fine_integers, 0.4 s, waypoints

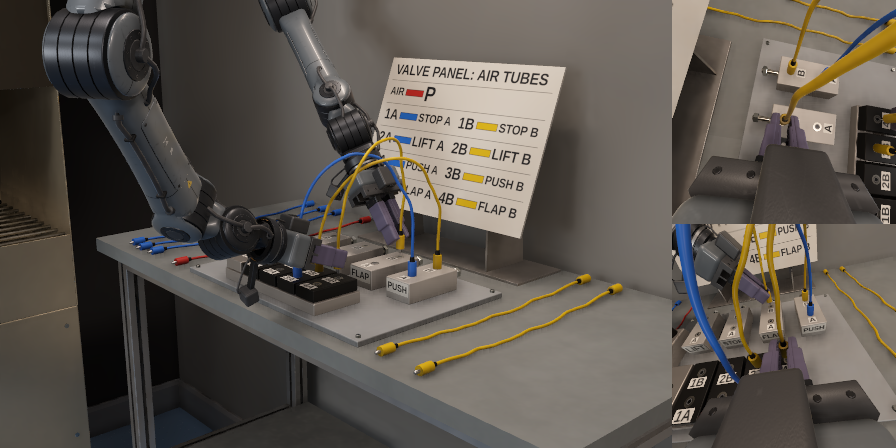R 233 -27 87, 68 64 -36, 68 -73 0, 13. L 334 122 83, 41 -44 -80, -73 -68 0, 13. Base. Camera 312 -1291 472, -6 97 -25, 100 6 -1
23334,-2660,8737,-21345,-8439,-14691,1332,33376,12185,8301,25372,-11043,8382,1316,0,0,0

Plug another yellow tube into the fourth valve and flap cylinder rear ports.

23146,-2871,7537,-21337,-8376,-14634,25,33176,12174,7301,25267,-11069,8485,11,33,-30,0
